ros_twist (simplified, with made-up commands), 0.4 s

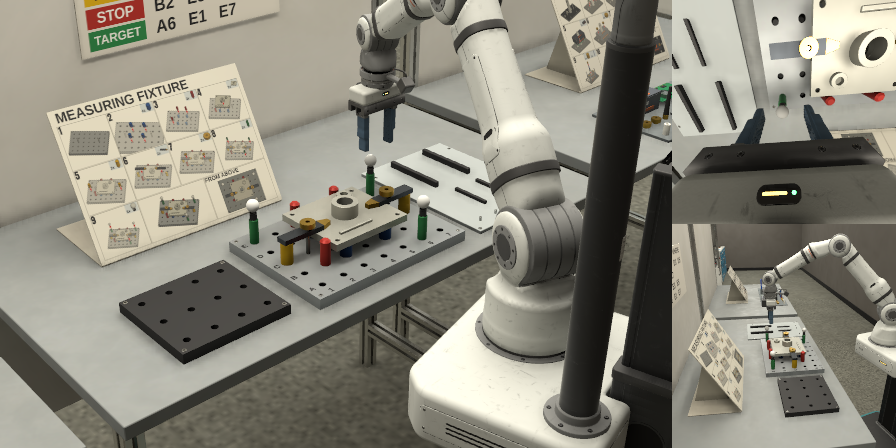R 556 -347 154, 0 0 -100, 25 97 0, 56. Camera -390 1185 949, 49 -72 -48, -83 -56 0

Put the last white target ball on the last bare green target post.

twist: {linear: {x: -0.159, y: 0.080, z: 0.099}, angular: {x: 0.00, y: 0.00, z: 0.00}}
gripper: {position: 0.060}
